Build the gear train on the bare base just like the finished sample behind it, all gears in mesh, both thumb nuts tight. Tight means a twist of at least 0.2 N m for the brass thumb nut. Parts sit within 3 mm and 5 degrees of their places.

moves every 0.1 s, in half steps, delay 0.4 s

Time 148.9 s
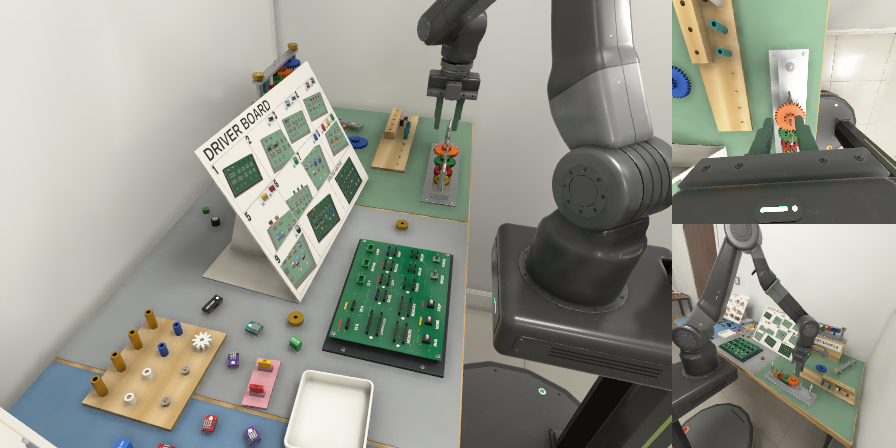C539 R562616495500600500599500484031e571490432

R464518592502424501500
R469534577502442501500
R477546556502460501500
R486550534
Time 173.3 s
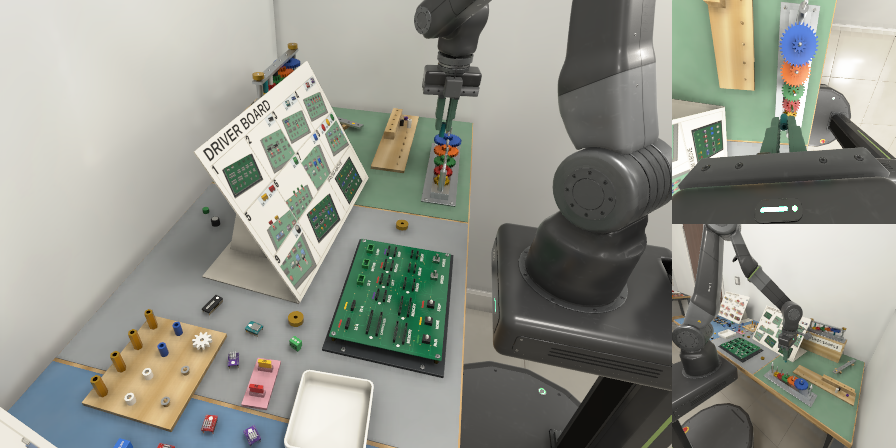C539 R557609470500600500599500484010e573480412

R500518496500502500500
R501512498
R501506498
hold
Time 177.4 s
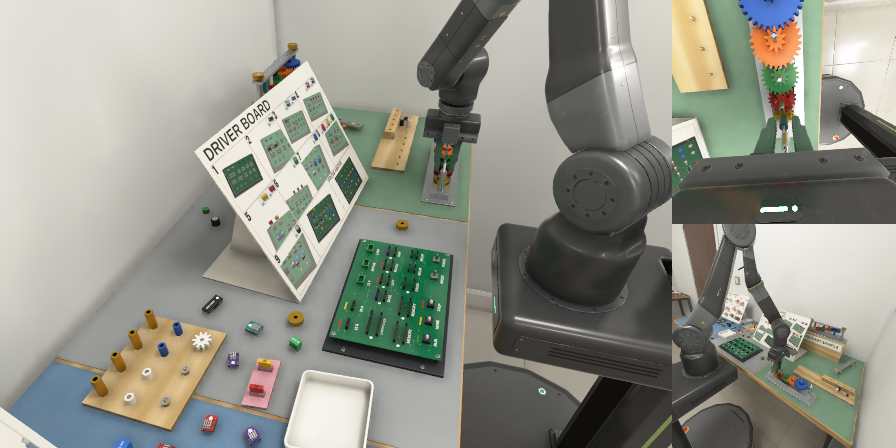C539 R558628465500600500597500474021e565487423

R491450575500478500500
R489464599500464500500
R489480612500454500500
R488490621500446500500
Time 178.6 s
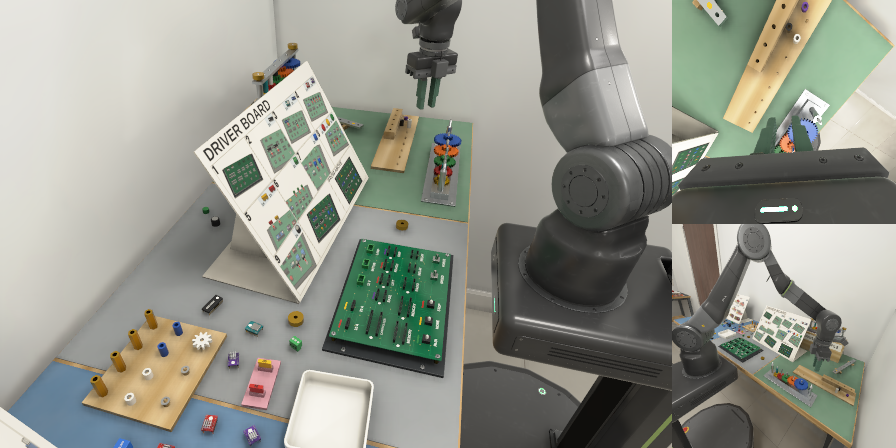C539 R552611518500600499588501547021e566501446

R496550532
R499546515
R500534504
R501522498
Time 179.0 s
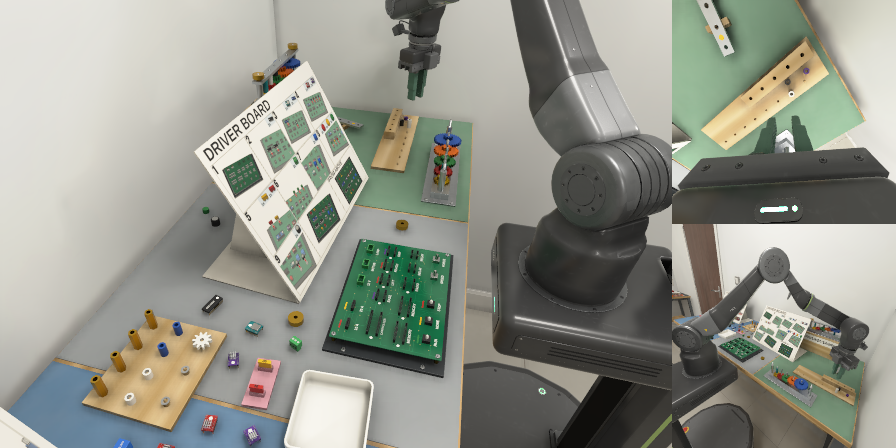C539 R550618538500600499572501569021e563516459

R502514496
R501508498
hold
hold
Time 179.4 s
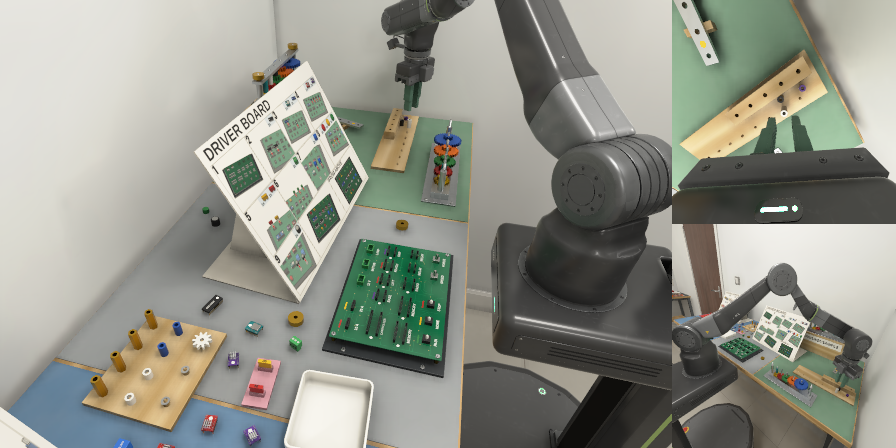C539 R549626542500600500571500571021e562520463

hold
hold
hold
R502514496
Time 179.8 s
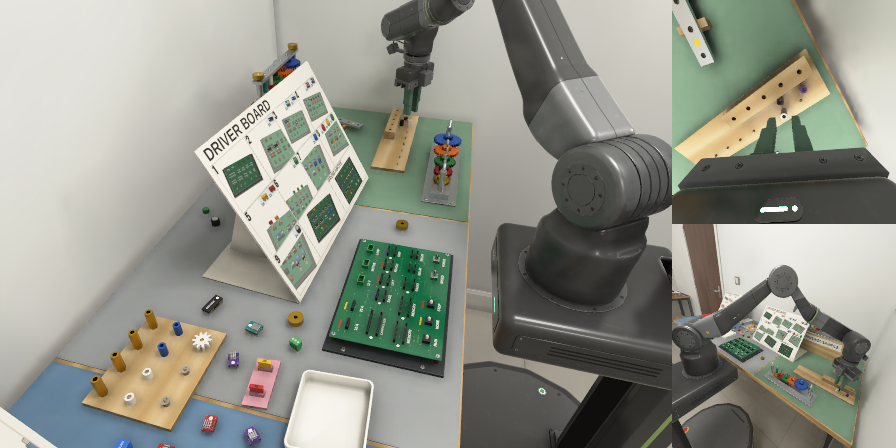C539 R549628542500600500571500571021e562521463

R502530496
R501536498
R501530498
R501520498
R501510498
R501504498
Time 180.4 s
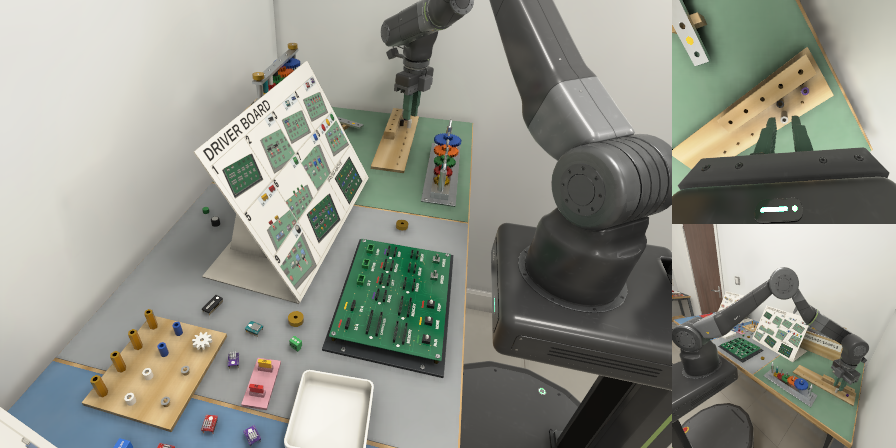C539 R550634542500600500571500571021e561524465

hold
hold
hold
hold
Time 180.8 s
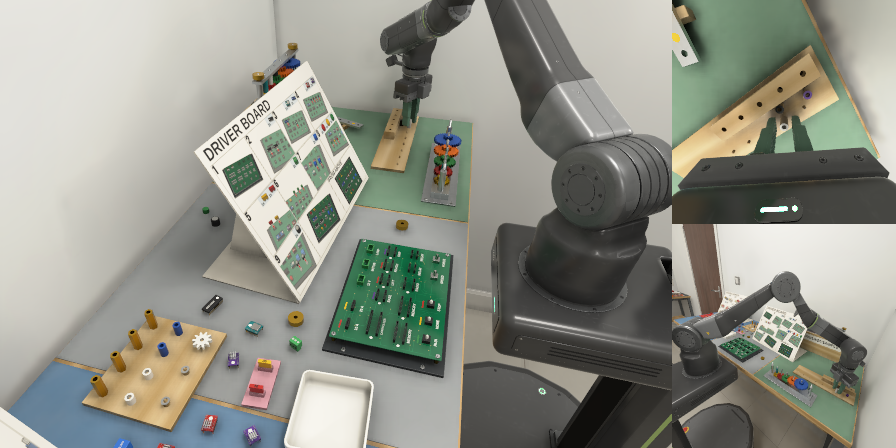C539 R549637542500600500571500571021e561525466

R502498496499500502478
hold
hold
hold
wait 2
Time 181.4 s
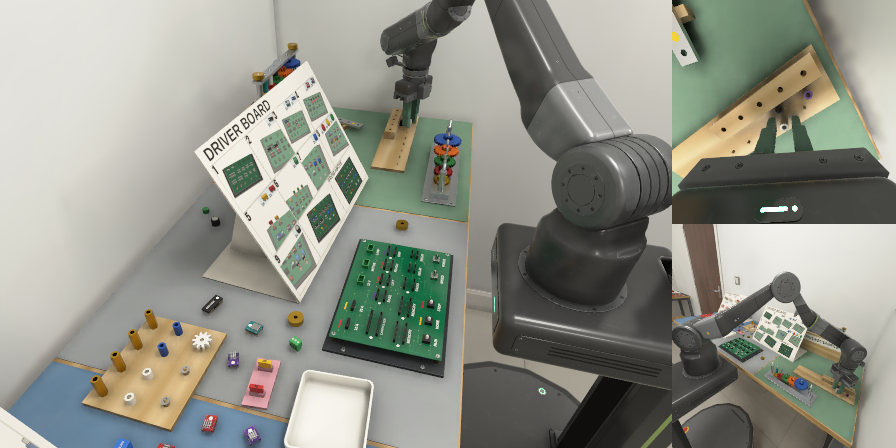C539 R550637542500600500571501571021e561526466

R501488498
R501468498
R501442498
R502416496
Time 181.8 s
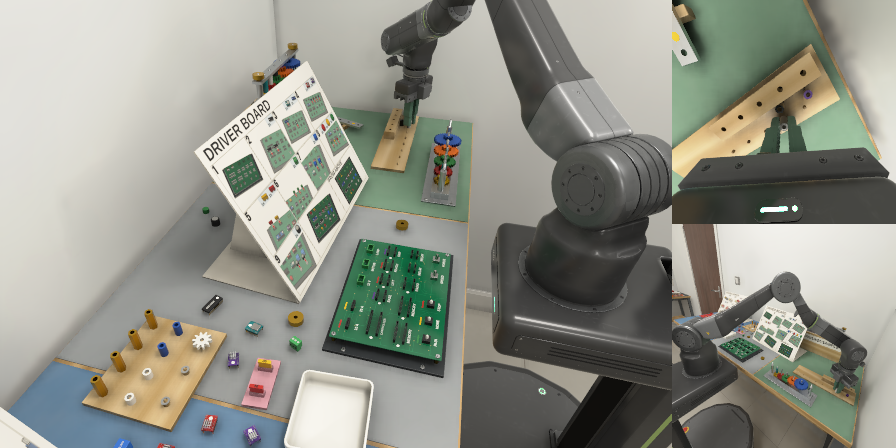C539 R550637542500600500571501571010e561526466

R502410483500502500500
R505416466500506500500
R509432441500516500500
R514446412500530500500
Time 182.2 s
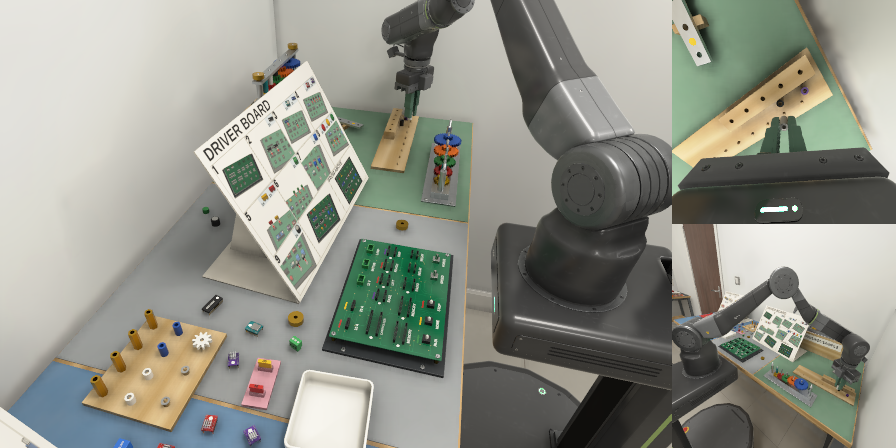C539 R550629542500600500571501571010e562522464

R517464386500544500500
R519480374498556499500
R519490369498562499500
R520496367498566499500
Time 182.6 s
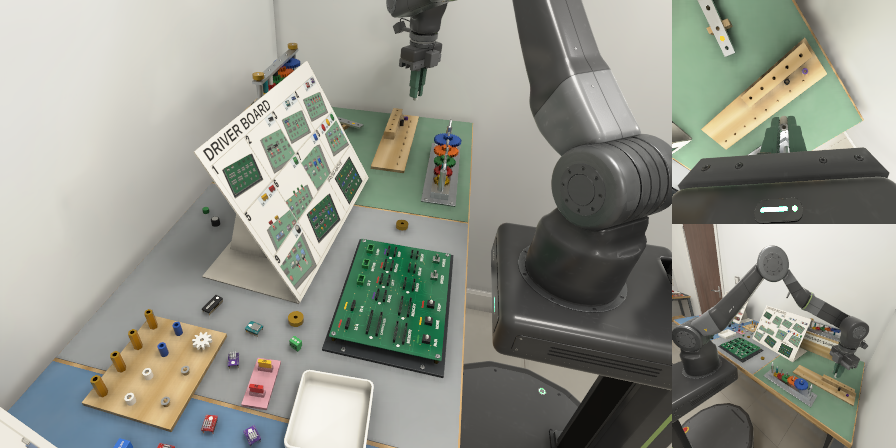C539 R551611530499600500579500561010e565505450

R520500372500564500500
R517502382500556500500
R515506394497548501500
R513514409497538501500
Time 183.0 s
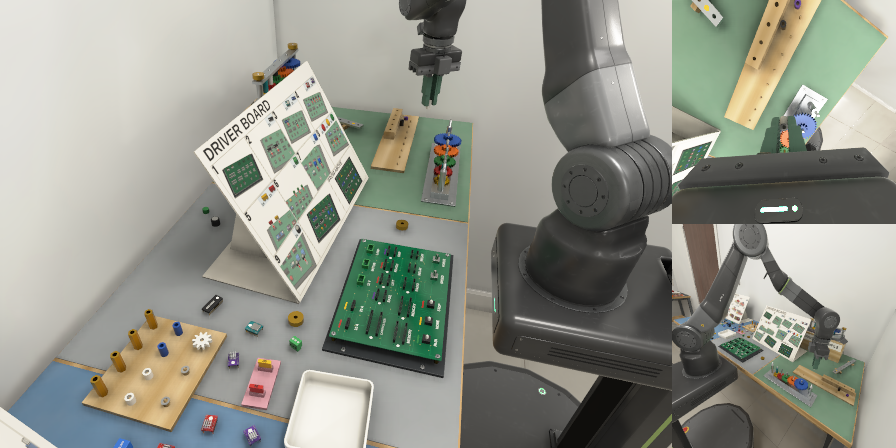C539 R555609506500600501596500527010e568493437

R511522431500528500500
R506526451500518500500
R503528470500510500500
R501526485500506500500
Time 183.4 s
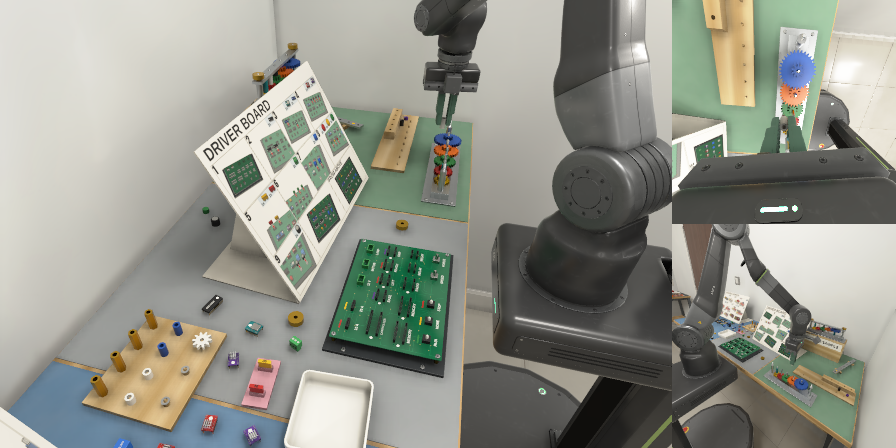C539 R558610481500600500599500487010e572484421

R501520494
R500512496
R499506497
hold
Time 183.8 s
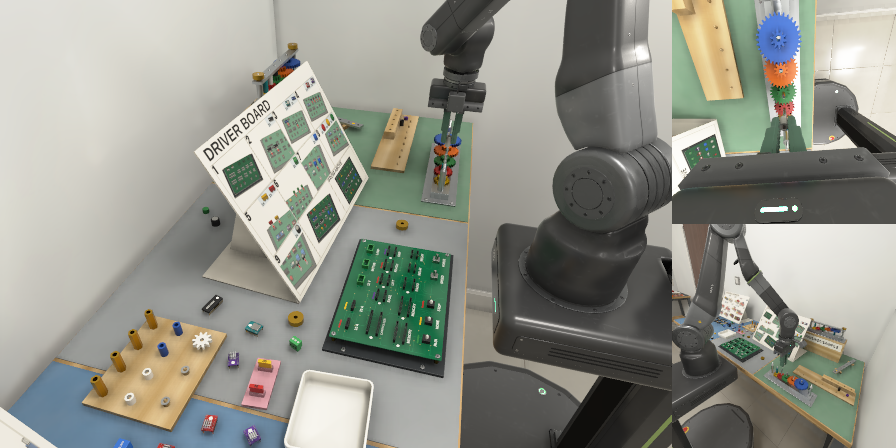C539 R560616472500600500597500475010e571483418

hold
hold
R501500498
hold
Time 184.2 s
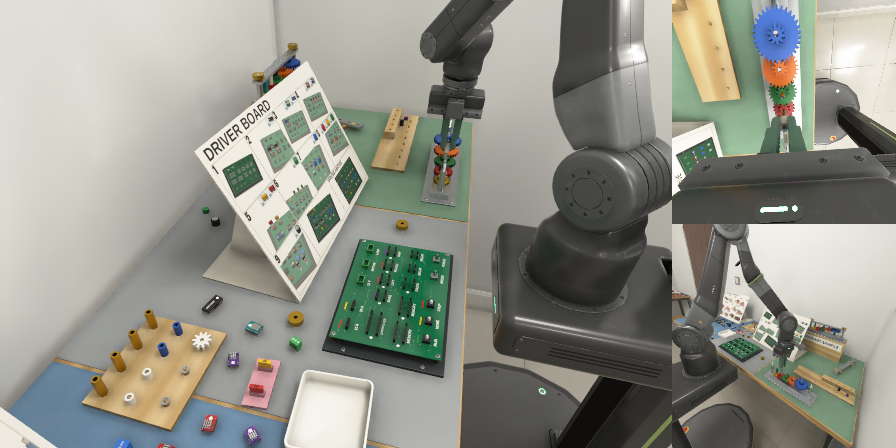C539 R560618472500600500597500474010e571484419

R500504496
R500508496
R501510498
R501510498
R499510497
R499510497
R501510498
